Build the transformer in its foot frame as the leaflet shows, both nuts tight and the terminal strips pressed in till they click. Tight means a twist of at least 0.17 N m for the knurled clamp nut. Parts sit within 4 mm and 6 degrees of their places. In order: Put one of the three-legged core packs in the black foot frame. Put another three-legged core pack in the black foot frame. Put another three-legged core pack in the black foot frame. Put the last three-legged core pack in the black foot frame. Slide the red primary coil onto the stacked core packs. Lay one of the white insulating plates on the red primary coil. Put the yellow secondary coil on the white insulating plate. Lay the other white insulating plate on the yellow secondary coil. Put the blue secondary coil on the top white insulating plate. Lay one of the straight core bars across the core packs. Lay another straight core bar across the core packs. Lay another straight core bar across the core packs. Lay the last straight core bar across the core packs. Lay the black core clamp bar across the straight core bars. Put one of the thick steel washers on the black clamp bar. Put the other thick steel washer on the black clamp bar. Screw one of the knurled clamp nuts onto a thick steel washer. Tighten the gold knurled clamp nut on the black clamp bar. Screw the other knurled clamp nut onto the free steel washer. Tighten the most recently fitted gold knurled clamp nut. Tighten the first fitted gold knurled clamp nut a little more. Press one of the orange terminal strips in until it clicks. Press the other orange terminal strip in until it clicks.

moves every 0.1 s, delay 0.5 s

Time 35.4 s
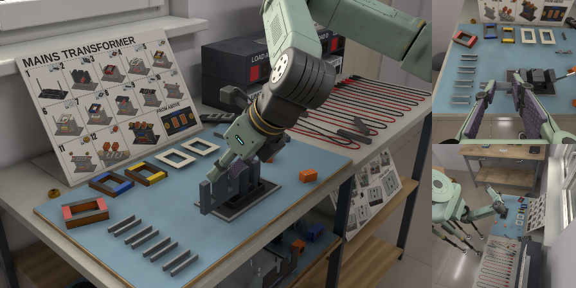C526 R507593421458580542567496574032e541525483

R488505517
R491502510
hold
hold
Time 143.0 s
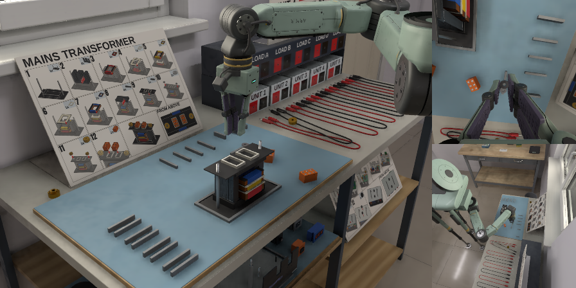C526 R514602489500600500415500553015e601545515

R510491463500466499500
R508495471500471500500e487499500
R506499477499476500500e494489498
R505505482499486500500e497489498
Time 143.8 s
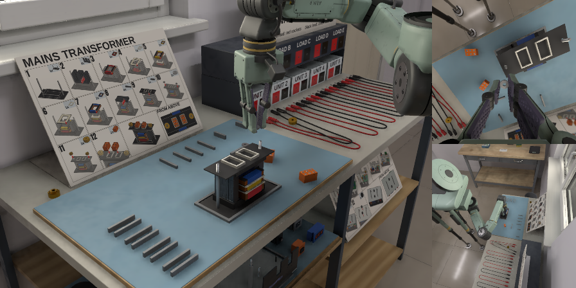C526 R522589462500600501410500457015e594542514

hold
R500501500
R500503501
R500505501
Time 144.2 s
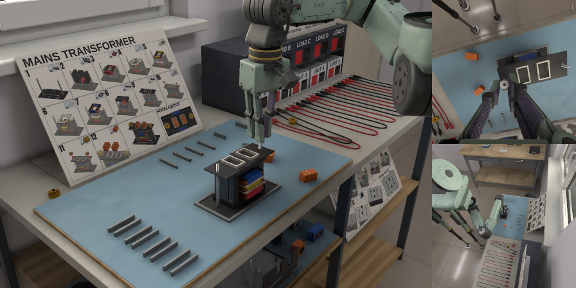C526 R524591456500600501416500446015e593539514

R500505501
R500504500
R500502500
R500502500
R500503500500500499500
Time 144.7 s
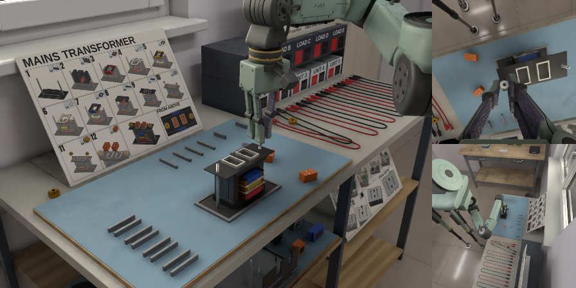C526 R524592456500600500415500447015e593540514

R500504500
R500504500
R500505500
R500506500
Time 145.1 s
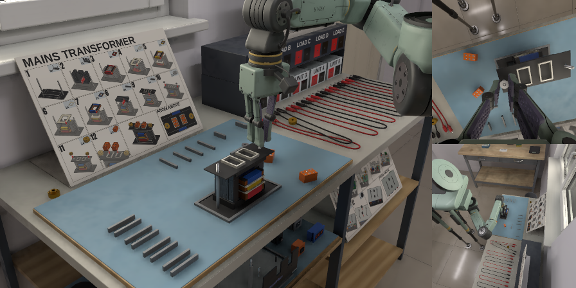C526 R524593456499600500415500447015e593540514

R500505500
R500504500
hold
R500500500
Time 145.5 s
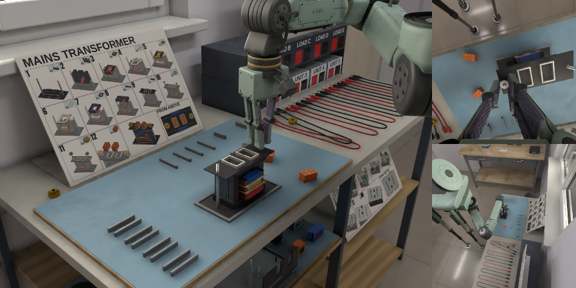C526 R524595456500600500415500447015e593541514

hold
hold
hold
hold
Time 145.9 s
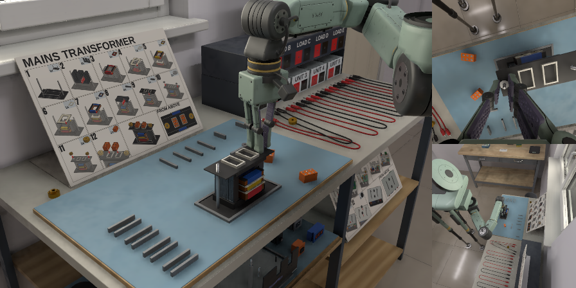C526 R524597456500600500415500447015e593542514

hold
R500500500500500500514
R500500500500500500511
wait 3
R500501500
hold
R500495500
R500485500
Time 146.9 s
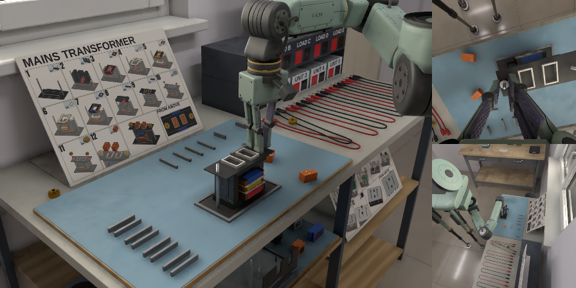C526 R524597456500600500415500447018e593542514

R500477503500504500500
R500476509500511500504
R499488518500518500500
R498502526500522500500
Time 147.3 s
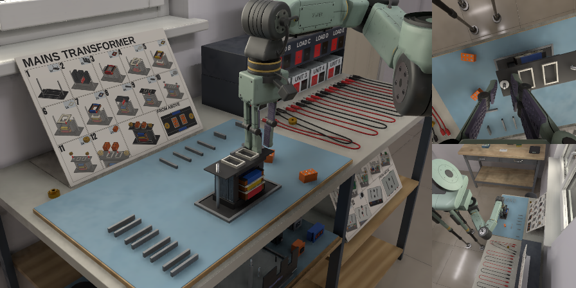C526 R524597456500600500415500447027e593542514

R497512529500527500500
R496516530500531500500
R494518531500532500500
R493519535500533500500
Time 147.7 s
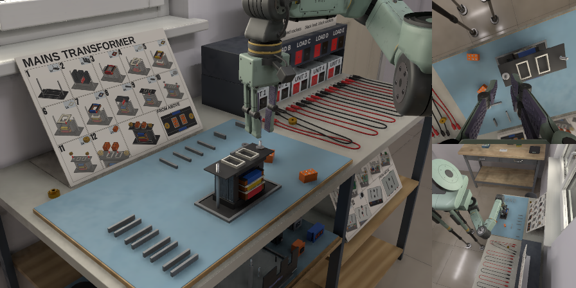C526 R524589457500600500412500453027e594538514

R494520538501533501500
R496521538501533501500
R498519533501533500500
R498516526500532500500
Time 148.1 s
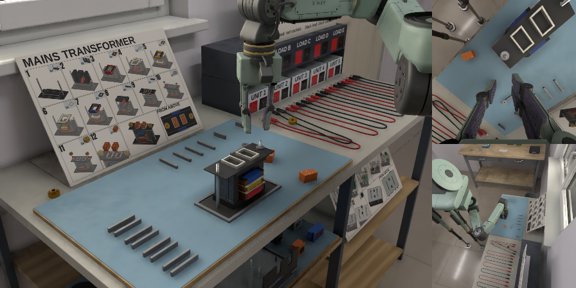C526 R523593471501600500400500496030e602538513

R498514521501523501500
R497515521501511501500
R497518518500503500500
R498520513500501500500
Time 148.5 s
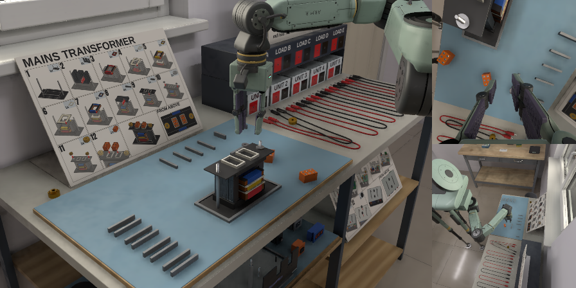C526 R521602487500600500410500545030e607540513

R499516507
hold
hold
R501500500
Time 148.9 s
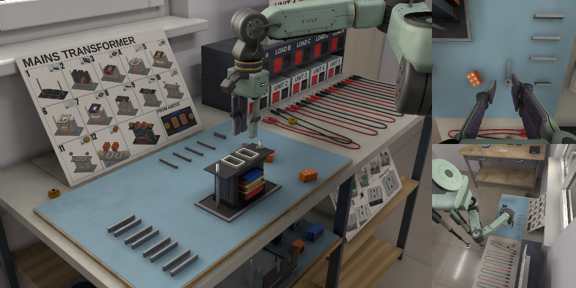C526 R520608495500600500426500567030e608542513

R501505499
R501510499
R501508499
R500503500500500500470
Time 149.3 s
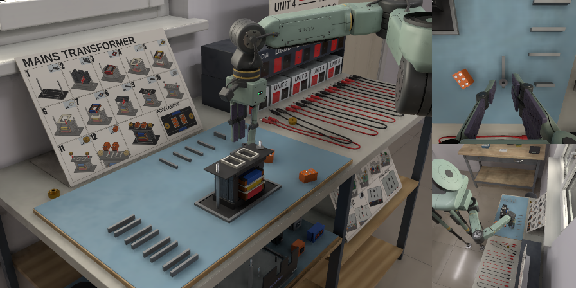C526 R519614499500600500427500568030e608545513

R500500500
hold
hold
hold
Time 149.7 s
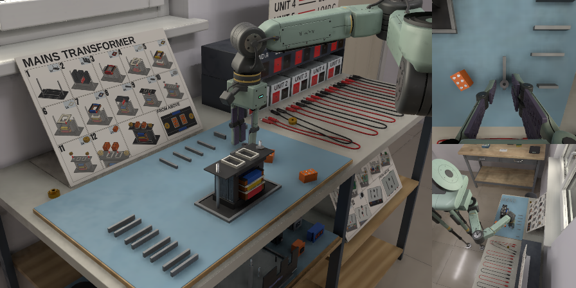C526 R520616499500600500427500568030e608546513

hold
hold
hold
R500498500
